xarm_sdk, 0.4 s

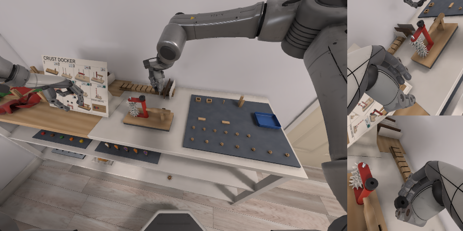R 635 78 207, 0 0 -100, 86 51 0, 22, tips 15 31 134, 26 69 135, 7 68 135, -11 46 60. L 511 407 204, 0 0 -100, -78 62 0, 30, tips 15 -28 135, 26 -74 136, 7 -74 135, -11 -44 71. Base. Head 0 46. Camera 136 3 531, 70 0 -72, 0 -100 0
right.set_servo_cartesian([634.6, 78.3, 207.4, -179.7, 0.1, 120.7])
right.set_gripper_position(177)
right.move_thumb(15.3, 31.0, 134.2)
right.move_index(26.0, 69.4, 135.0)
right.move_middle(6.9, 68.4, 135.4)
right.move_ring(-10.9, 46.3, 60.1)
left.set_servo_cartesian([510.8, 406.7, 203.8, -179.9, -0.1, -128.6])
left.set_gripper_position(245)
left.move_thumb(14.7, -27.6, 134.7)
left.move_index(25.5, -73.7, 135.9)
left.move_middle(6.7, -73.5, 135.4)
left.move_ring(-10.9, -43.7, 71.0)
base.move(0.0, 0.0, 0.0)
head.move(0.1, 45.7)

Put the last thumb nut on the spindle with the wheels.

right.set_servo_cartesian([627.4, 168.4, 206.4, -179.6, 0.1, 123.2])
right.set_gripper_position(58)
right.move_thumb(15.3, 48.0, 129.2)
right.move_index(24.5, 60.9, 132.4)
right.move_middle(6.5, 60.6, 133.1)
right.move_ring(-10.8, 45.5, 60.8)
left.set_servo_cartesian([510.8, 406.7, 203.5, -179.8, -0.1, -128.6])
left.set_gripper_position(244)
left.move_thumb(14.9, -27.6, 134.7)
left.move_ring(-10.9, -43.8, 71.0)
base.move(0.1, 0.2, 0.0)
head.move(0.2, 45.6)
